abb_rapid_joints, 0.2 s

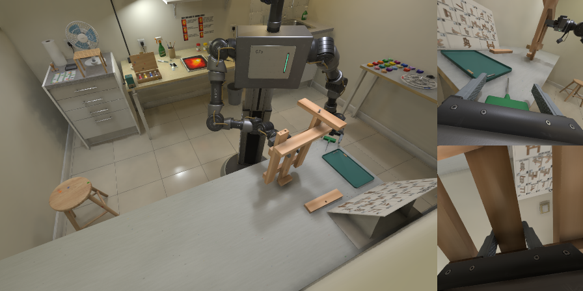R joints 27 8 -89 101 53 -23 13, 481 116 251, 83 56 1, -56 83 0, 48. L joints -35 39 -35 50 71 67 -102, 154 475 40, 88 -46 -8, -46 -89 0, 96. Torso joints 886. Base. Camera 1135 -186 975, -69 -6 -73, -7 100 -2
T_ROB_R: MoveAbsJ [26.8,7.6,-88.9,100.7,53.0,-23.4,13.2], vmax, fine, tool0;
T_ROB_R: g_MoveTo 47.7;
T_ROB_L: MoveAbsJ [-35.1,39.0,-34.5,50.5,71.4,67.2,-102.0], vmax, fine, tool0;
T_ROB_L: g_MoveTo 96.4;
Set_torso [885.7];
Set_base [0.0,0.0,0.0];

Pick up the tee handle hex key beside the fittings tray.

T_ROB_R: MoveAbsJ [26.7,7.7,-89.0,100.2,52.9,-23.4,13.5], vmax, fine, tool0;
T_ROB_R: g_MoveTo 37.8;
T_ROB_L: MoveAbsJ [-33.6,35.3,-28.5,46.0,65.1,73.8,-104.9], vmax, fine, tool0;
